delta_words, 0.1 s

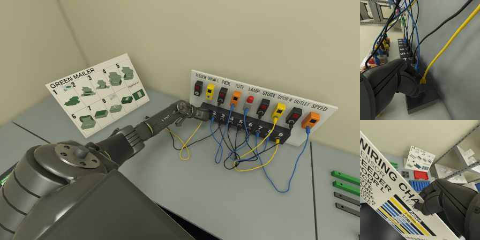R 719 137 -326, -18 98 -6, 92 19 35, 0, tips 13 34 104, 18 43 105, 4 43 104, -11 42 102, -23 42 91. L 128 632 582, 29 68 67, -92 0 39, 0, tips 14 -31 103, 14 -50 105, 6 -38 53, -8 -36 47, -18 -35 43. Base. Head 37 49. Camera 1540, 0 75 66, 100 0 0

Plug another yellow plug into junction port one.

R up 1 away 2 tipaway 0t503530483i497479488m500493497r501496498l500500500 L away 3 tipaway 0 close 1t502471484i506530483m500500500r500500500l500501501 B500500500
